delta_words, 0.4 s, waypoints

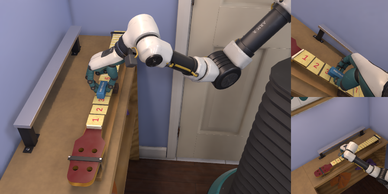R -131 553 669, -11 99 1, -99 -11 8, 17, tips 16 30 124, 24 62 125, 6 62 125, -10 43 56, -22 42 51. Base. Camera 617, 0 66 75, 100 0 0

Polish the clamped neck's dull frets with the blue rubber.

R right 13 down 3 near 1 tipaway 0 close 15t500519494i499491497m500492496r500500500l500500500 B500500500
